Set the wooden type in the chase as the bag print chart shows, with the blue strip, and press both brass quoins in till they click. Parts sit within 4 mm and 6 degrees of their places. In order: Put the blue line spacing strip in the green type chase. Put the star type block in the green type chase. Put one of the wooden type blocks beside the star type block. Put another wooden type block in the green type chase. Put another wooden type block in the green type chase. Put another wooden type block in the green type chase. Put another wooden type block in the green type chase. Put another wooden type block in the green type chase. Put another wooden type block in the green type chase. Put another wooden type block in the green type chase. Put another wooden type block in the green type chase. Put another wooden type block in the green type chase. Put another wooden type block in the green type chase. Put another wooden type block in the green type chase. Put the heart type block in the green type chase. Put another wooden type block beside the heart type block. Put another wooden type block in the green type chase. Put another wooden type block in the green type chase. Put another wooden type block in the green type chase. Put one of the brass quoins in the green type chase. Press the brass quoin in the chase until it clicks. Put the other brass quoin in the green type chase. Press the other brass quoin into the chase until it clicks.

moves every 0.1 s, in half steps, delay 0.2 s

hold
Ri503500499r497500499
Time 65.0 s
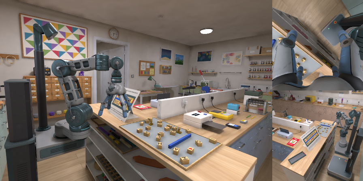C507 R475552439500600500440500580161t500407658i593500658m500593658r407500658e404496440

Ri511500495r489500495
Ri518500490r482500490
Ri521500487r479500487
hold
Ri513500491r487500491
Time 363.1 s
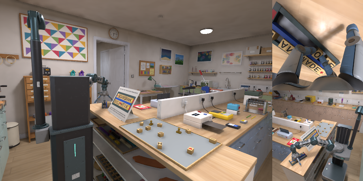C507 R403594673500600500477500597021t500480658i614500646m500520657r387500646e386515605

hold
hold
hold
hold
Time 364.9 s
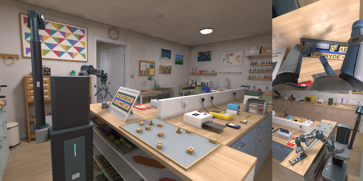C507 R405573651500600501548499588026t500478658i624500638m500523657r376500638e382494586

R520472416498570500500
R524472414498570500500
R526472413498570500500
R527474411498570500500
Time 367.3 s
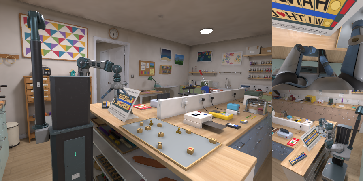C507 R464557534499600501494501400026t500478658i624500638m500523657r376500638e391481544

R588534442500436498500
R584534451500430498500
R580534460500428498500
R575536467500428498500
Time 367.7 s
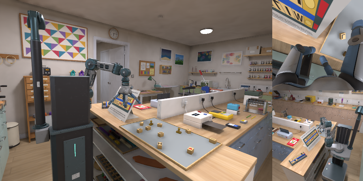C507 R482564519499600500531500405026t500478658i624500638m500523657r376500638e412484536

R576536471500430498500
R576536473502430498500e574528463
R575536477502432498500e572528463
R567534480500442498500e564530471
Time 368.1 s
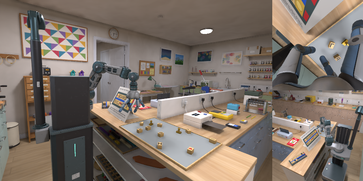C507 R499572512499600500574501433026t500478658i624500638m500523657r376500638e429489529

R556530487500452498500
R539520492500468498500
R523512493500480498500
R510506498
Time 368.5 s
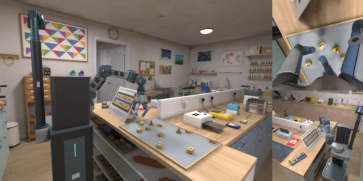C507 R512579508499600500595501468026t500478658i624500638m500523657r376500638e443496522

hold
hold
hold
hold
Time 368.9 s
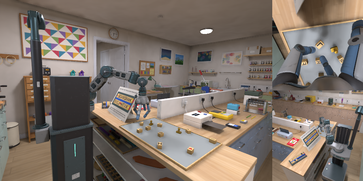C507 R514580507500600500596500473026t500478658i624500638m500523657r376500638e445498521

R503512505
R504524511
R503538516
R503544514
R502544510
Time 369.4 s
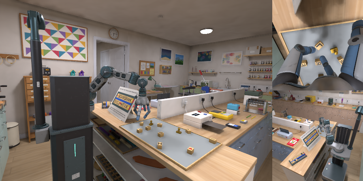C507 R515582509500600500596500473026t500478658i624500638m500523657r376500638e446499521

R501538506
R501528504
R500520500
R500510500
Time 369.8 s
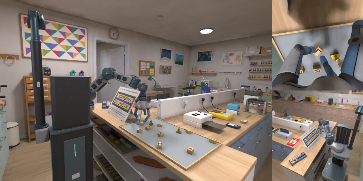C507 R515591511500600500596500473026t500478658i624500638m500523657r376500638e448501522

R500504500
hold
Rt500506500m500495500
hold
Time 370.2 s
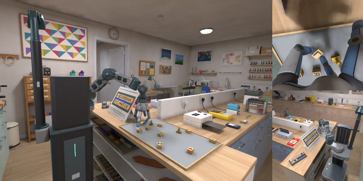C507 R515594511500600500596500473026t500478658i624500638m500523657r376500638e449502522

Rt500506500m500495500
Rt500502498i500500501m500497498r501500501
Rt500503497i498500502m500495497r503500503
Ri496500504r504500504
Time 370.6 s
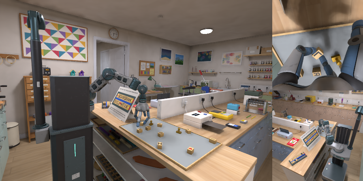C507 R515594511500600500596500473021t500481659i624500638m500521658r376500638e449502522

Rt500502499i493500506m500496498r505500504
Ri493500506r507500505
hold
Rt500503499i496500503r504500503
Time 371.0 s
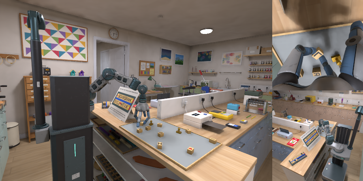C507 R515594511500600500596500473021t500481657i621500641m500521657r379500641e449502522

R500492500
R500478500
R498458498
R496436499
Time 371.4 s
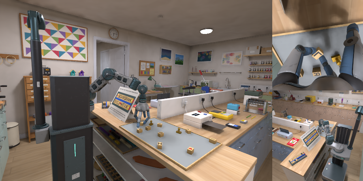C507 R515594511500600500596500473021t500481657i615500646m500521657r385500645e449502522

R485430495502508500500i499500500r501500501
R465440491502518502500
R438448486500532502500
R413448483500544502500
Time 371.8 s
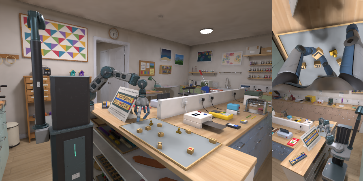C507 R514582510500600500596500471021t500481657i614500646m500521657r385500646e445498522

R397446486500554500500
R390446489500560500500
R386450502498556502500
R387454514499548504500
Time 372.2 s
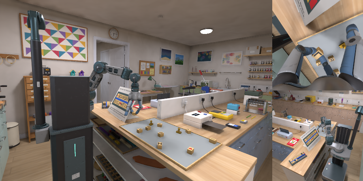C507 R497571507501600501583500444021t500481657i613500646m500521657r386500646e429489525

R390462532501532504500
R395472547500512502500
R403480564498488502500
R410486579498468502500
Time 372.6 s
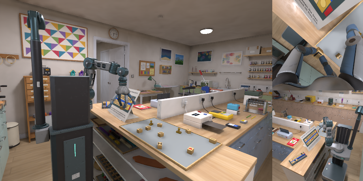C507 R474561510501600501559500419021t500481657i613500646m500521657r386500646e407482534

R416494592500452502500
R420498600500442502500
R425502603500436502500
R429504604500434502500
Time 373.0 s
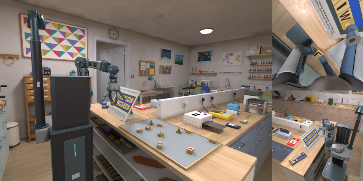C507 R455558526501600500573499432021t500481657i613500646m500521657r386500646e385481543

R433506605500436502500
R434508607500436502500
R436508607500438502500
R436508607500438502500
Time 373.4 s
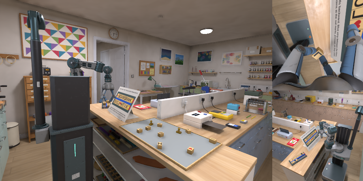C507 R440559548501600500596499473021t500481657i613500646m500521657r386500646e368482546

R438510608502438502500
R440512608502440502500
R440510608502440500500
R442512609502440500500
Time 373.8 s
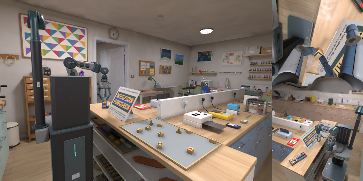C507 R426561571500600500598500518021t500481657i613500646m500521657r386500646e361482544

R443514611502440502500
R447514613502440502500
R449516614502440500500
R451518614502440500500
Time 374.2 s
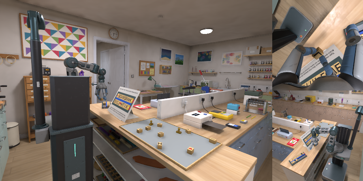C507 R413564594500600499581501559021t500481657i613500646m500521657r386500646e363481546

R458522616502440502500
R467526619502442502500
R477532619504442501500
R489538618504442499500
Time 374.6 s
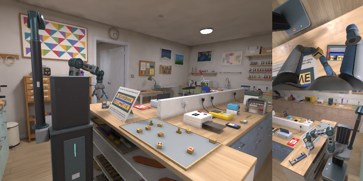C507 R403567618500600499548501588021t500481657i613500646m500521657r386500646e368481559

R504544613502446500500
R516548609502450500500
R523546595504456501500
R523540577504466501500
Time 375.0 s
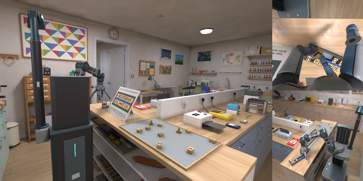C507 R399575642500600499508501600021t500481657i613500646m500521657r386500646e375488578

R521530555504476499500
R518520537502484500500
R512510520502492500500
hold
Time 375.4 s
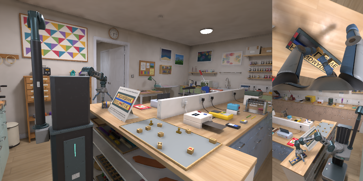C507 R403584659500600499481501598021t500481657i613500646m500521657r386500646e382499593

R502500502
hold
hold
hold
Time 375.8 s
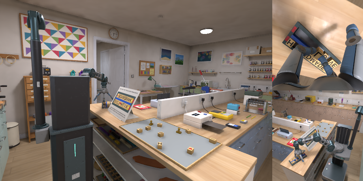C507 R404585661500600500478500597021t500481657i613500646m500521657r386500646e383501595

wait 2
R500514500503498493500
R500526500504498487500
R496526501502498487500
R498520500502500491500
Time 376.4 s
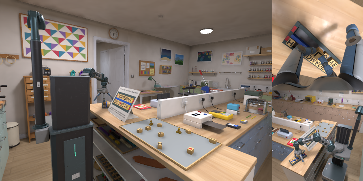C507 R405586662501600501477499597021t500481657i613500646m500521657r386500646e382501595

R502514500501500496500
R504508499
R504508501
R502510502
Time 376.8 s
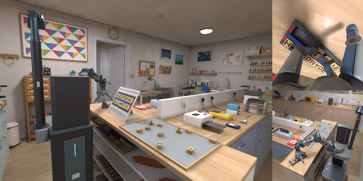C507 R405590662508600502477500597021t500481657i613500646m500521657r386500646e379501595

R501512504499500506500
R501512506498500511500
R502510512496500511500
R500506518498500509500
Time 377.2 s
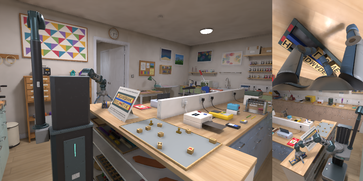C507 R405593662506600502476500597021t500481657i613500646m500521657r386500646e381502596

R496504521t500502500m500495498
R496502519500500502500
R495500515
R498500509
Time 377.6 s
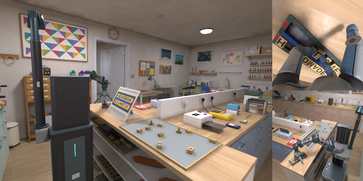C507 R405594665501600500477500597021t500481658i613500646m500521657r386500646e384507600

R499500504
hold
hold
hold
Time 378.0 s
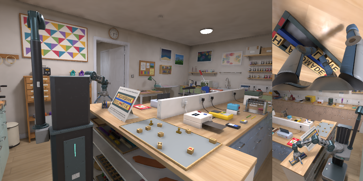C507 R404594668500600500477500597021t500481658i613500646m500520657r386500646e384509601

Rt500502499m500498499
Rt500501500m500501500
Rt500498500m500502500
Rt500495500m500504500
hold
Rm500503500
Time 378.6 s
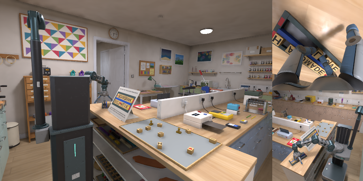C507 R404594668500600500477500597022t500480659i613500646m500521657r386500646e384509601

hold
hold
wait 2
R500486500m500502500
R500468500
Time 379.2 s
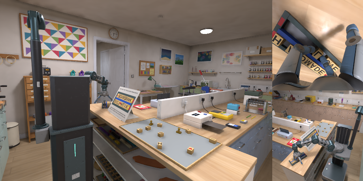C507 R404594668500600500477500597030t500476658i613500646m500524657r386500646e384509601

R502448498500502500500t500499499i504500497m500499500r496500497
R500438492500508500500t500502499i511500492m500500501r490500492
R497446476500522500500t500505498i508500495m500497499r493500494
R496460460498538500500t500502500i507500494m500498500r493500494
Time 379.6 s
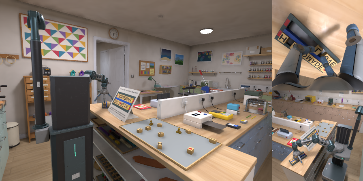C507 R404586667500600500478500598031t500475658i615500645m500525657r385500645e384507600

R495472444498554500500t500502499i501500500m500496498r499500499
R495474436500564500500t500499501i502500498m500499501r497500498
R498474427500568500500i501500499
R501474422498568502500
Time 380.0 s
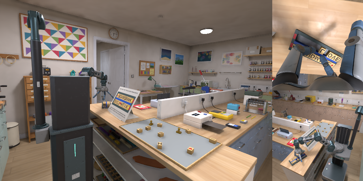C507 R403578658500600500509500600025t500479657i623500639m500522656r377500639e381499593

R508476415498568502500
R514476405498568500500
R524476393498566500500
R532478386498562500500
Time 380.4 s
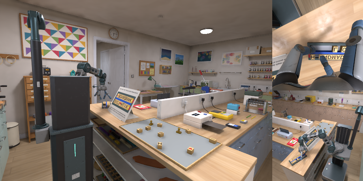C507 R404573641500600501556499583026t500478658i624500638m500523658r376500638e376489579

R542480384498554500500
R546482383498546500500
R550486384496540501500
R553488386496536501500
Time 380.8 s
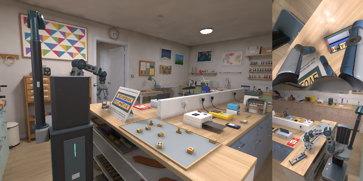C507 R411569617500600501586499551026t500478658i624500638m500523658r376500638e371483562

R555490385498532500500
R557490385498530500500
R559490386498530500500
R561490388498528500500
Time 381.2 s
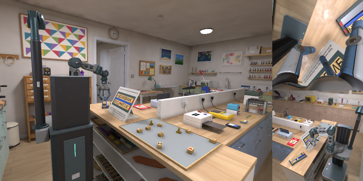C507 R422566593500600501596500527026t500478658i624500638m500523658r376500638e368480551

R561492388498526500500
R563492388498526500500
R563492388498526500500
R563492388498524500500
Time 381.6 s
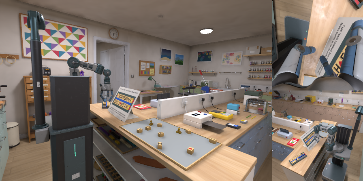C507 R434565569500600501600500507026t500478658i624500638m500523658r376500638e367481547

R563494388498524500500
R566496389498524500500
R566496391498524498500
R566496393498524498500
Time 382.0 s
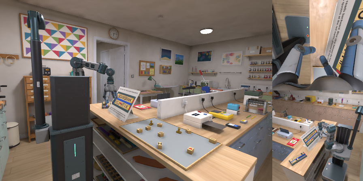C507 R447563546499600501599501489026t500478658i624500638m500523658r376500638e376481546

R568498393498524500500
R571500394498522500500
R573502398498522498500
R577506403500524498500
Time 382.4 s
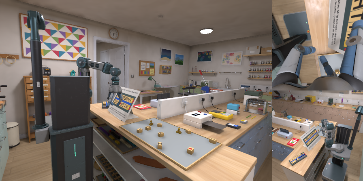C507 R461563523499600501596501471026t500478658i624500638m500523658r376500638e392481542

R584510408500524498500
R591516415500522498500
R597522424498520498500
R603528435498520498500
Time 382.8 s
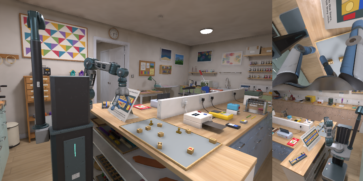C507 R478564502499600501590501456026t500478658i624500638m500523658r376500638e411483531

R609532444500518498500
R611536451500518498500
R612538457500516498500
R609538464499516496500
